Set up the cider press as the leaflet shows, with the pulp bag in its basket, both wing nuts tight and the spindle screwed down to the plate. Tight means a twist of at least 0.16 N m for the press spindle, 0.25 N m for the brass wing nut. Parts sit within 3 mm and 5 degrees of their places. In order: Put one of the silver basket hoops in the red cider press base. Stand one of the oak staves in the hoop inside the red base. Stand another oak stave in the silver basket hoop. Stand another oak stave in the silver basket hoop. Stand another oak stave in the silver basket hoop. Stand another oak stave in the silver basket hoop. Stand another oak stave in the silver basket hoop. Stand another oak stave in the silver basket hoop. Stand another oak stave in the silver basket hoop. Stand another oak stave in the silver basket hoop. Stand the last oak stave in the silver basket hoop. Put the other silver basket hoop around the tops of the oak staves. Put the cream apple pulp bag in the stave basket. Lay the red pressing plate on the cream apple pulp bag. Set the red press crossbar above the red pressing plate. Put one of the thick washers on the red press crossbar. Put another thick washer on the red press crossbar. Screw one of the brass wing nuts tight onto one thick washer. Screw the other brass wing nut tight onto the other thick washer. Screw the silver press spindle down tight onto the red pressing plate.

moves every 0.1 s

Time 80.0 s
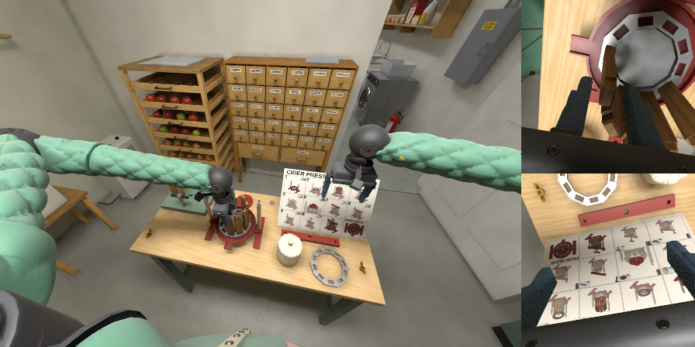C543 R568617342500600500402500518110e678562281 L466653347500600500517500599032e345564335

L500457499500487500500e496482498
L499458500500483500500e498483498
L497459503500481500500
L496462505500481500500
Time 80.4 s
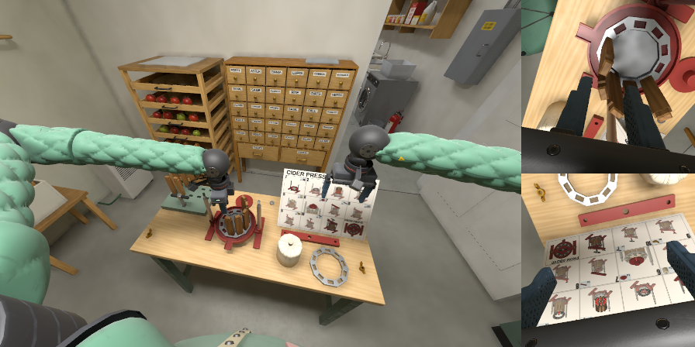C543 R568617342500600500402500518110e678562281 L466638348500600500498500600032e343556333

L495464505499481500500
L493466507499480500500
L492468509500481500500
L491471510500481501500e497488496
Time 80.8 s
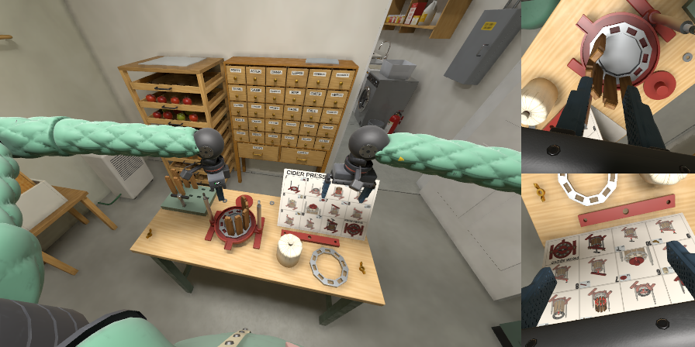C543 R568618342500600500402500518110e678562281 L463624351501600500469500595032e339552329

L489472512500481500500e496489494
L488475514500481500504e494491493
L487478515500481500500
L485480517500481500500
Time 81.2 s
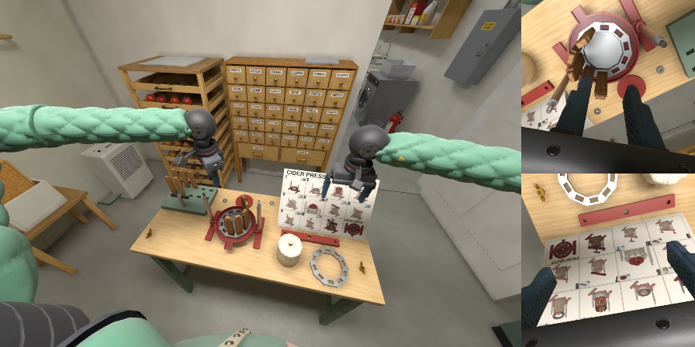C543 R568617342500600500402500518110e679562281 L458611358501600500440500580034e336547325

L484481519500481500500
L483484520500481500497
L481486522500480501500
L480488523500481501500
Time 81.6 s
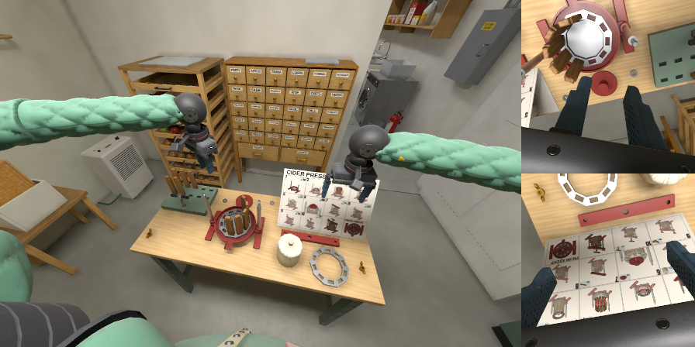C543 R568617342500600500402500518110e679562281 L450605367500600500420501560033e333546320

L479490525501481500500
L478493527501481500500e498499497
L477495528500481500500e500497499
L475497530500481500500
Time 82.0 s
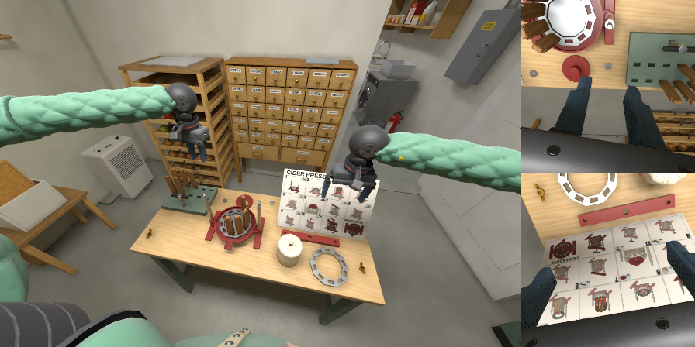C543 R568617342500600500402500518110e679562281 L441602379501600500406501535033e330545317

L473499532501481501500
L474501531501481501504
L474502531500480500500
L475504531500481500500
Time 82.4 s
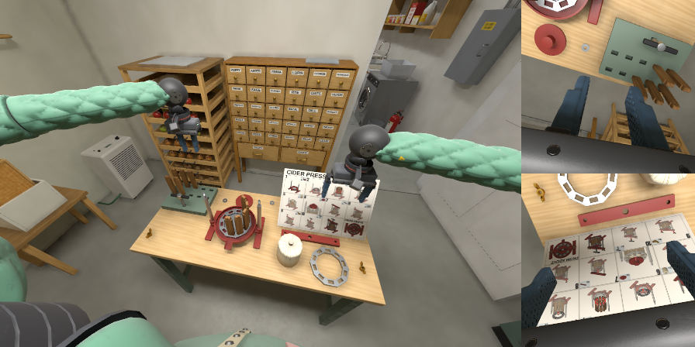C543 R568617342500600500402500518110e679562281 L429603393501600500400501506037e329546315

L476506529501481501497
L477508527501481501500e505502508
L479510525501481500500e506499508
L481512523501481500500e507502510
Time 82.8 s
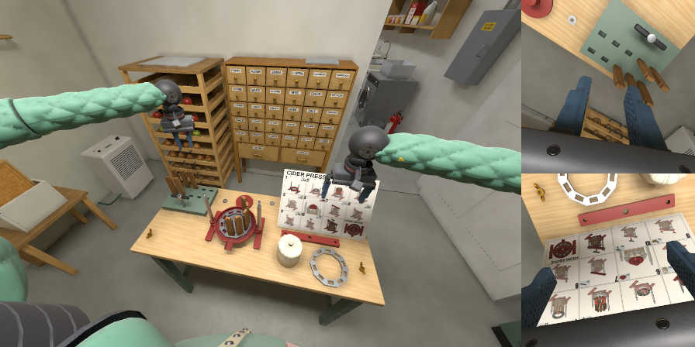C543 R568618342500600500402500518110e679562281 L420607404500600500402500482034e329548315

L482514522500480500500e507505510
L484514520500481500500
L484518519501481501500
L485519518501481501500
